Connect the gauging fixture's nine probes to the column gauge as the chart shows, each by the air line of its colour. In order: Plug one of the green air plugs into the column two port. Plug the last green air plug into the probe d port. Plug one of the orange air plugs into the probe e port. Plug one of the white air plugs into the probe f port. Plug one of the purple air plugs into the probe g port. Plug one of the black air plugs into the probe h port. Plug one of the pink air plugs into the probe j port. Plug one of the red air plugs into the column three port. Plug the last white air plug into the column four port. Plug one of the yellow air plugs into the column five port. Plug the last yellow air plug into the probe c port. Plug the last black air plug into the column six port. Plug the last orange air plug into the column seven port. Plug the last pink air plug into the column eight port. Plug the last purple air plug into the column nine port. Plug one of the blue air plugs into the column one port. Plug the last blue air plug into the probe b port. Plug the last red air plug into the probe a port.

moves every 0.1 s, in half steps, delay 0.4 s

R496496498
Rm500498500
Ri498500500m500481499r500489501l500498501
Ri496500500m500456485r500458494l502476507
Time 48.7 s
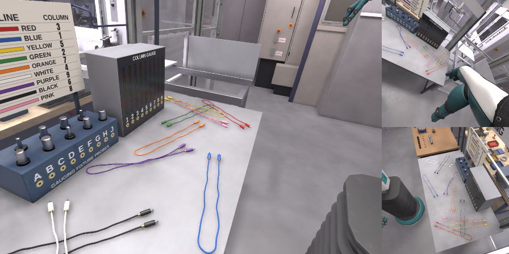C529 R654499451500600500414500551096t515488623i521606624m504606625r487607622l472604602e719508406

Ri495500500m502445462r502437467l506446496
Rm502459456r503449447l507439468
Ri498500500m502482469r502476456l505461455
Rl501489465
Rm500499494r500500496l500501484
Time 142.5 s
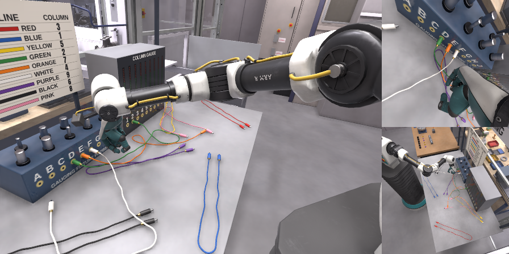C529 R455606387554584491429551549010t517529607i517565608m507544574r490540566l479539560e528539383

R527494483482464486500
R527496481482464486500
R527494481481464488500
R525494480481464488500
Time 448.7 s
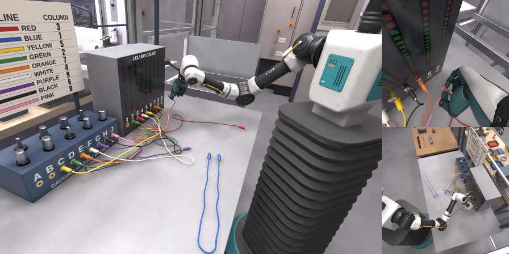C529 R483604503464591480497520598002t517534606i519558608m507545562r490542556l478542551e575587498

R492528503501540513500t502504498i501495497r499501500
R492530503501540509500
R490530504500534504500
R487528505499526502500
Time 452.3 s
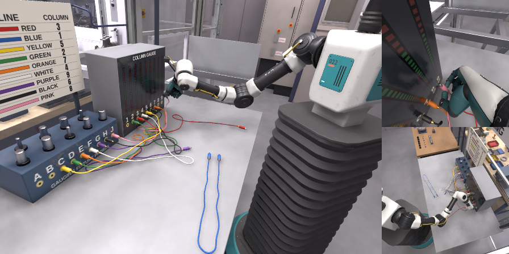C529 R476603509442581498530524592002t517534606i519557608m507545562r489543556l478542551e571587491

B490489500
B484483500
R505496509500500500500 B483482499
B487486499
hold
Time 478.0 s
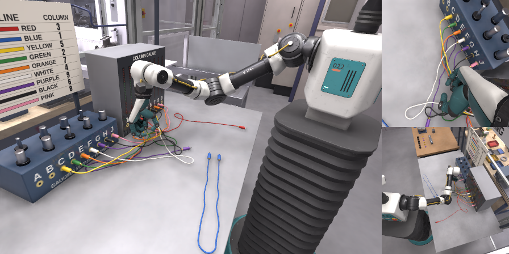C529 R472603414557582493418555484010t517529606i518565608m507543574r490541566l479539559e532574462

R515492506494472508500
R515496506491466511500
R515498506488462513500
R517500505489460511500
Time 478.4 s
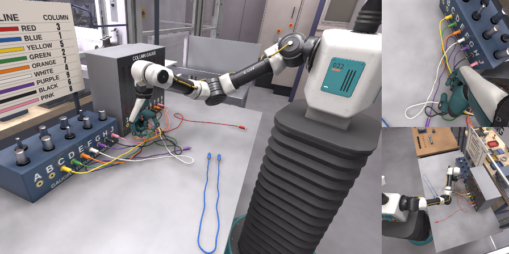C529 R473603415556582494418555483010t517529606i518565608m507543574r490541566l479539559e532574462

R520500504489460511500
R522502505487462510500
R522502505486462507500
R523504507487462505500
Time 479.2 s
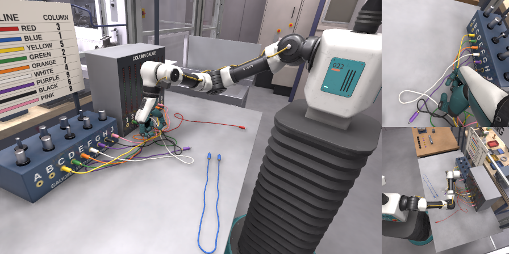C529 R478604417544590507431539439010t517529606i518565608m507543574r490541566l479539559e535569479

R525506508484462502500
R526508506485462500500
R524510505485460500500
R524510505486460498500
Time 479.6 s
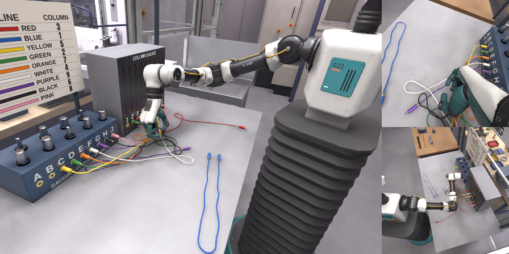C529 R482605419539592510449530419010t517529606i518565608m507543574r490541566l479539559e535562487

R523510507486460497500
R522510505486462497500
R521512507486462497500
R522512505485462494500
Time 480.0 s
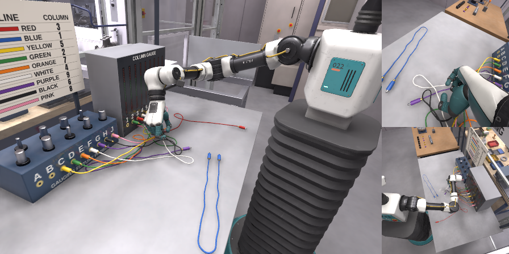C529 R487608420535593510472520406010t517529606i518565608m507543574r490541566l479539559e535558491

R520512504485460494500
R520514504488462493500
R522520505492468494500
R522524505493476495500
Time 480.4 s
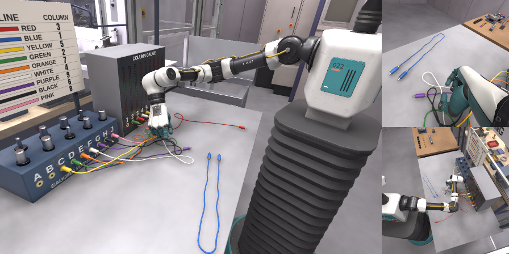C529 R491610422534593510498511401010t517529606i518565608m507543574r490541566l479539559e536560489

R519522506
R514514503
hold
hold
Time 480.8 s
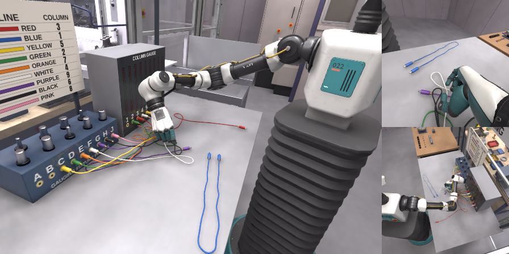C529 R494614423536593510524502403010t517529606i518565608m507543574r490541566l479539559e536567483

R502498501
hold
hold
hold
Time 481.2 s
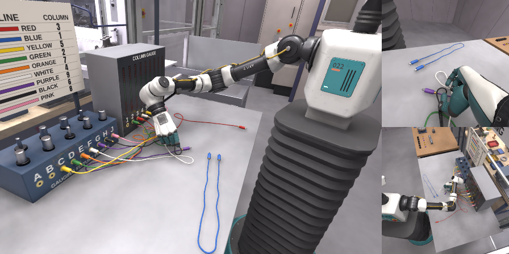C529 R497618423536593511529500404010t517529606i518565608m507543574r490541566l479539559e537569483

hold
R503496499
R503496497
R502498496500498500500
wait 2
R503496499
hold
R516504504
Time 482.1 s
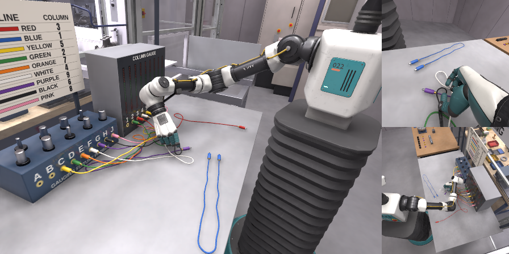C529 R497618423536593511529500404010t517529606i518565608m507543574r490541566l479539559e537569482

R536518513
R548532520
R545538521
R533536516
R519530506
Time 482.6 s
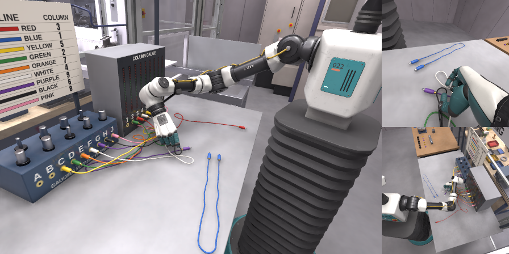C529 R497618423536593511530500404010t517529606i518565608m507543574r490541566l479539559e537569482

R509522499
R504514500
R502506501
hold
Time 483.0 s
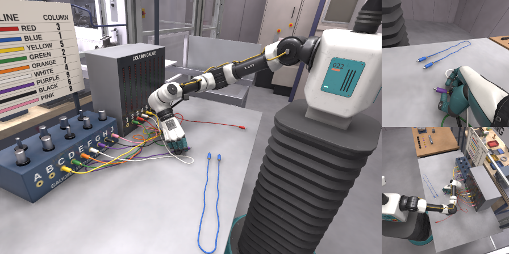C529 R505626427536593511530500404010t517529606i518565608m507543574r490541566l479539559e541567490

Rt500499501
hold
hold
R503502499t499504501i500495501
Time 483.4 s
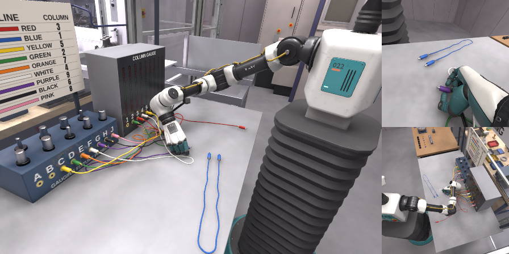C529 R506629427536593511530500404010t518529606i518565607m507543574r490541566l479539559e542569490

R503500499
Rt500504500
R502500501i501495500
R502498501t500502500i501495500
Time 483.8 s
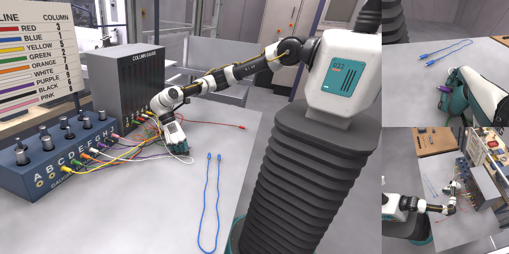C529 R506629427536593511530500404010t518529606i518565607m507543574r490541566l479539559e542569490

R504496502t500498500i501495500
R510496502t500501499i500497498
R517494505t501507497i501493496m500500498r500500498l500500498
R533492509t501512495i502491494m500500497r500500497
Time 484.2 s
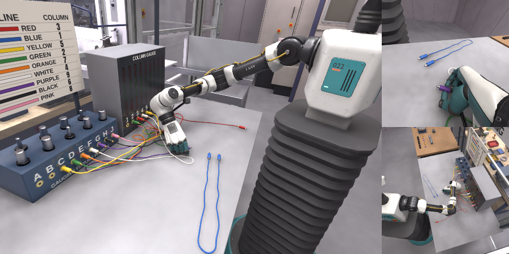C529 R506629427536593511530500404003t518533606i518560608m507543574r490541566l479539559e542569490

R547488513t500507497i501494497m500500497l501500497
R547474513t500504498i500496498m500500497r500500497
R535456510t500505498i500495498m500500497r500500497l501500498
R519442506t501506497i501494497m500500497l500500498
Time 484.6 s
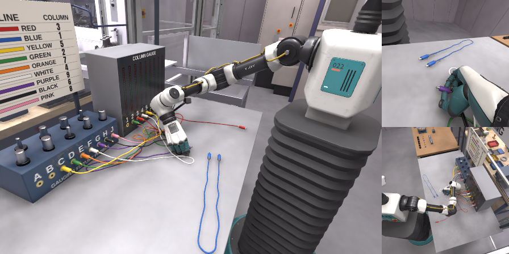C529 R507628428536593511530500404002t518533606i519557607m507543574r490541566l479539559e542567492

R510438502t501505497i501495497m500500497r500500497l500500498
R503456497t501506497i502493496m500500497l500500498
Rt500505498i501495497m500500497r500501497l500501498
Rt500504498m500500497l500501498
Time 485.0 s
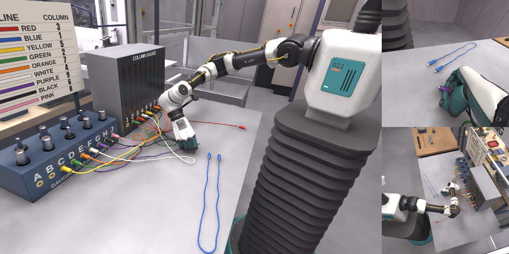C529 R515624430536593511530500404001t517534606i518557608m507543570r490540562l479540556e540552500

Ri500495498m500501498r500501498l500501498
Rm500501498
Rm500501499r499501499l500501499
hold
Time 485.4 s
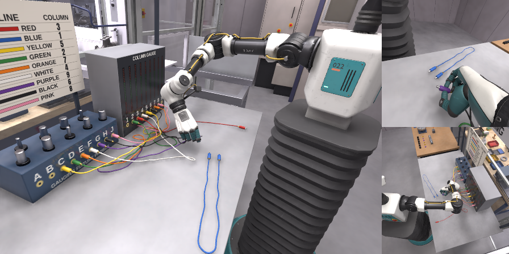C529 R516616430536593511530500404001t518534606i519557607m507543566r490540559l479540553e534533499

hold
Rr500501499
R499492497500502500500
R486478486500510500500
R474462470500518500500
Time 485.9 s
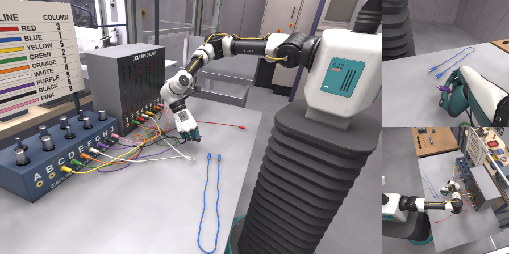C529 R516616430536593511530500404002t518534606i518557608m507545563r490542557l478542551e534533500

R459456453501528498500
R448460442501536498500
R442466437501540498500
R441472439500542500500t500505498i501493496
R444476442500542500500t500506497
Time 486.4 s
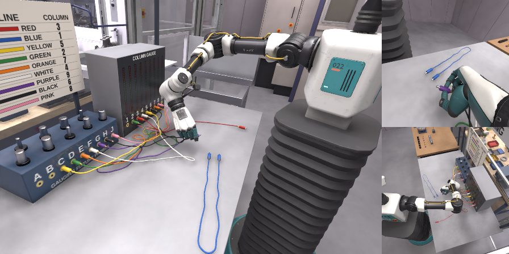C529 R514613427537593509524500403002t518534606i518557608m507545563r490543556l478542551e533532499

R449480446500542500500t501508496i502491495
R451482450498542499500t501509496i502491495
R454486455498540499500t501510495i502490494
R458488461498540499500i502490494
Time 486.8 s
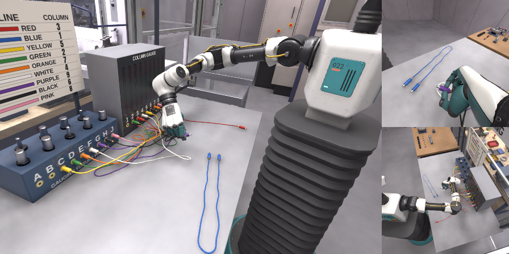C529 R502606416539592499498500400002t518534606i518557608m507545563r490543556l478542551e535548497

R461490464500542500500t501512495i502489494
R465490468500542500500
R468492472500540500500t501510496i501490495
R473492476498540499500t501511495i500489494
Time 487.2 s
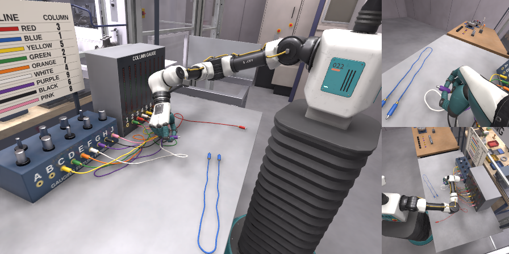C529 R492603406539591488471500404001t518534606i519556607m507545563r490543556l478542551e536558492

R475494477498542499500t501507497i499492496m500501499
R479496483500542500500t501506497i498494496
R481496483500542500500t502508496i502492495
R484496487498540499500t501506497i501495497
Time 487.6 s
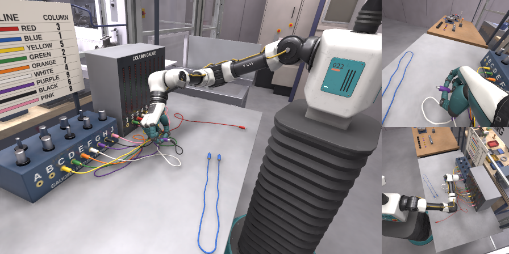C529 R485602399535591478446500416001t517535606i521556608m507545563r490543556l478542551e537565487

R485498489498540499500
R489498491498540499500
R490498492500542500500i501494497
R492498494500542500500
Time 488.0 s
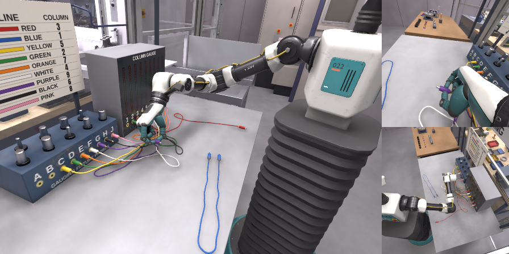C529 R479601395528591468424500435002t517534607i519556608m507545562r490543556l478542551e539570485

R492496494499542502500t501507497i502493497
R493498495497540501500t501508496i502492496
R495498496498540499500t501509496i502491495
R496498498500540500500t501511495i501490494
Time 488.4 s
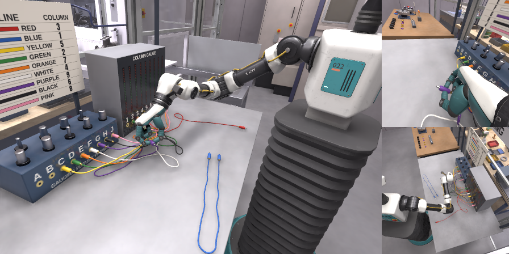C529 R476601393519590461409500458002t517534607i519557608m507545562r490543556l478542551e543577481

R498498499500540500500t501509496i500491495
R499498497500542500500t501510495i500490494
R499498497500542500500t502511494
R499498497499540502500t502512494i503489493
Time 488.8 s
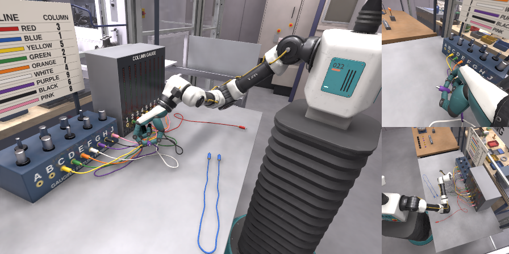C529 R474601392507589456401500485002t517534606i520556608m507545562r490543556l478542551e548585474

R500500500499540502500
R500498500497540501500
R502498501498542499500
R503498499500542500500t501510495i502490494
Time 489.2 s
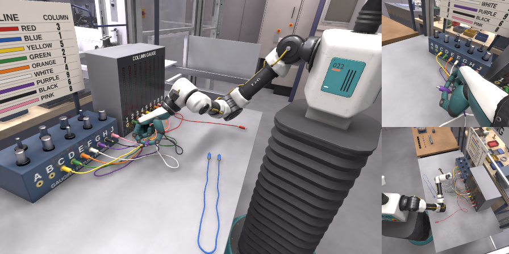C529 R472601392495589455401500513001t517534606i518556608m507545562r490543556l478542551e553593462

R503498499500540500500t501506497i502494496
R503496499499540502500t501508497i502493496
R503496499499540502500t501507497i501494496
R503498497499534502500t501506498i500494497
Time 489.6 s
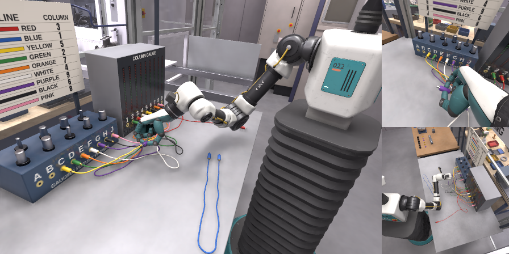C529 R471602392482588457408501539001t517534606i519556608m507545562r490543556l478542551e557597450

R503496497499526502500t501506497
R504498500502516501500
R502496501t501506497
hold
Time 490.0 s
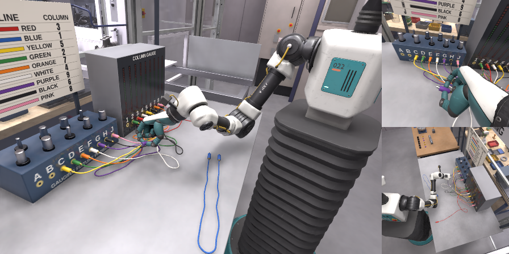C529 R471602393470588463422501563002t517534606i520556608m507545562r490543556l478542551e561599438

hold
hold
B501501497
B503503490
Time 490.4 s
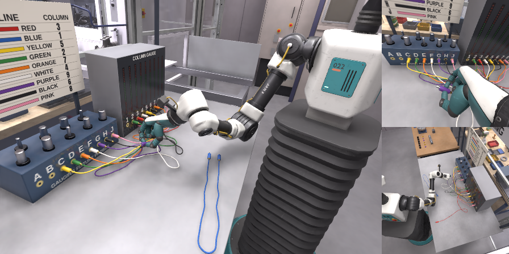C529 R471602392466588467431500572002t517534606i519556608m507545562r490543556l478542551e562598433

B507506479
B510509468
B513512457
B516514448
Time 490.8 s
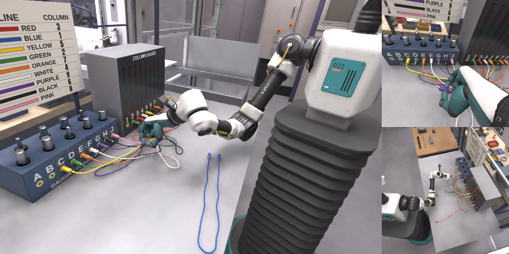C529 R471602393465588467431500573002t517534606i519556608m507545562r490543556l478542551e562598433

B519516440
B521518432
R501498498 B523519427
B525520423
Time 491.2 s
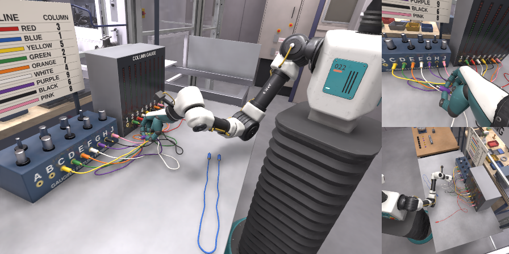C529 R469602404462588471439500579002t517534606i519556608m507545562r490543556l478542551e563598434

B526521420
B525522418
B525521418
B525520421
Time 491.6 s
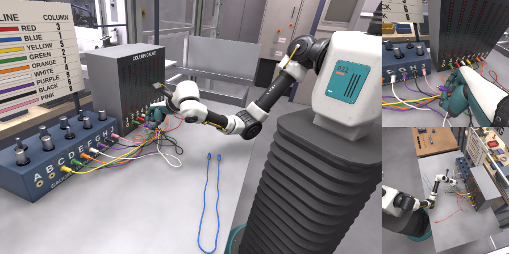C529 R468602426457588479456500590002t518534606i519556608m507545562r490543556l478542551e566598436

B524520425
B522519430
B520517437
B518515443
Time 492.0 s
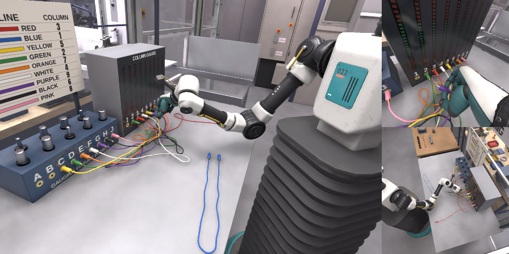C529 R473602451453588490479500598002t518534606i519556608m507545562r490543556l478542551e571598438

B515513452
B512510462
B508507473
B505504484
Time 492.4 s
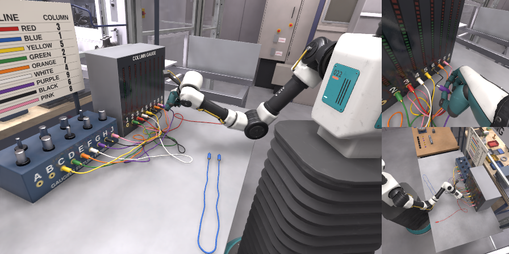C529 R482602471453588500499500600002t518534606i519556608m507545562r490543556l478542551e575598439

hold
hold
hold
R499498517
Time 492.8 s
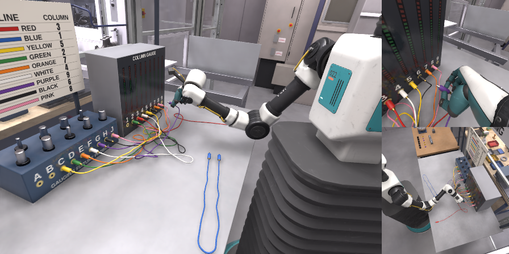C529 R487602481453588505509500600002t518534606i519556608m507545562r490543556l478542551e577598439

R497504540496502500500
R493518564488508502500t499506498
R491530579481512503500
R491540585479514504500t499507497i501493496
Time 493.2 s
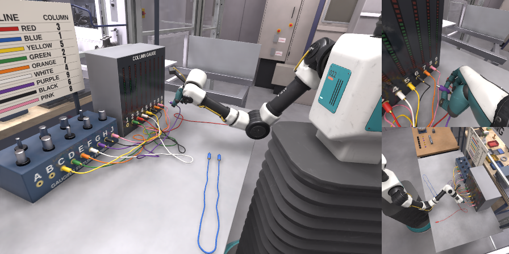C529 R488602482453588505510500600002t518534606i519556608m507545562r490543556l478542551e578598439

R492540588479514504500t501508496i502492495
R489542584481514505500t501509495i502491494
R486542581481512505500t501510495i502490494
R482536564488508504500t501511494i502489493
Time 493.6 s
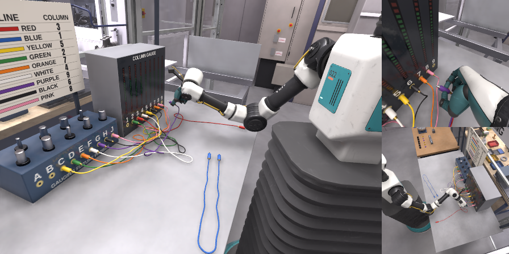C529 R486607495452588500515509598002t517534607i519556608m507545562r490543556l478542551e578595449

R480526548t501512494
R483514525
R489506511
Rt500509496i502490494
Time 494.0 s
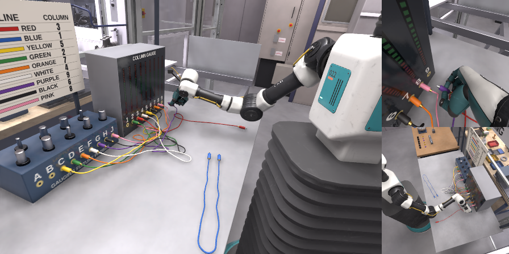C529 R483616511449586492523523595002t517534606i519556608m507545562r490543556l478542551e576588460

Rt500506498i501493496
Rt500504499i501494497
hold
Rt500505498
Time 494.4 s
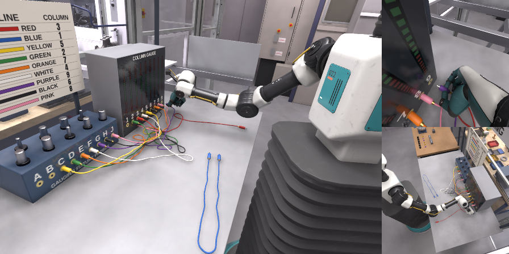C529 R480620516449585492524524594001t517535606i519556608m507545562r490543556l478542551e572585461

R501496498
hold
hold
hold
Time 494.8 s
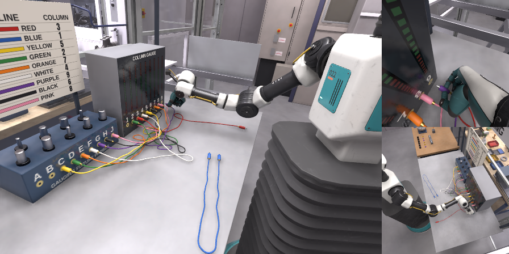C529 R480620516449585492524523594002t517534607i518556608m507545562r490543556l478542551e571585461

hold
R503496499
R504496500
hold
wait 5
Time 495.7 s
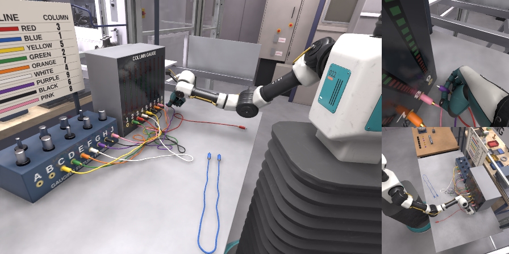C529 R480620516449585492524523594002t517534606i518556608m507545562r490543556l478542551e572585461

R490494503
R482494508t500505498i501495497
R480494507t500504498m500500501
R487496505m500499501
R492494503i501496497m500499502r500500501l500500501
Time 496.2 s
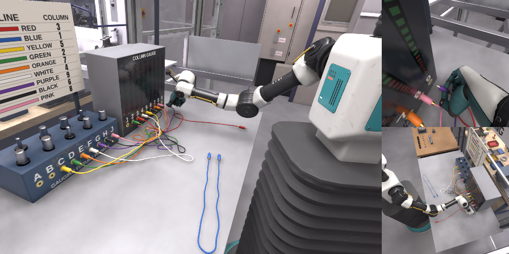C529 R480620516449585492524523594002t517534606i518556608m507545562r490543556l478542551e572585461

R495494502t500503499
R496494500m500500502r500500502
R496494500i501496498l501499501
R498492499m500500502r500499501l501499501
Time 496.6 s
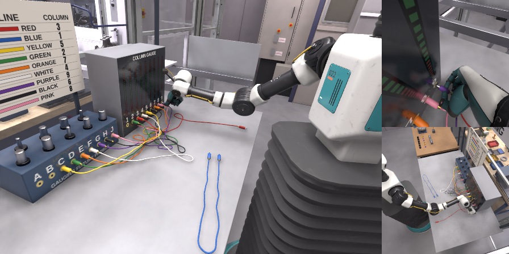C529 R476620518449585492524524594002t517534606i518556608m507545563r490543556l478542551e567582460

R499490497
R501488498t501504498i501495497
R499486497t501505498m500500499r500501499
R500486496i501494497m500500498r500501498l500501499
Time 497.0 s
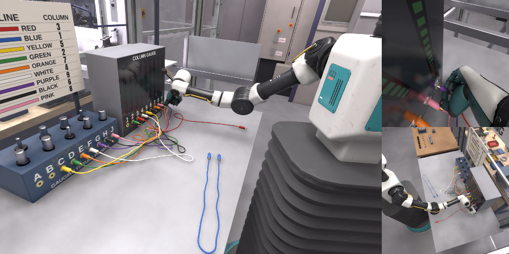C529 R475619519449585492524523594002t517534607i519557608m507545565r490542558l478541552e565581460

R500486496t501506497m500500497
Rt501507497i501493496l500501499
Rl500500499
hold
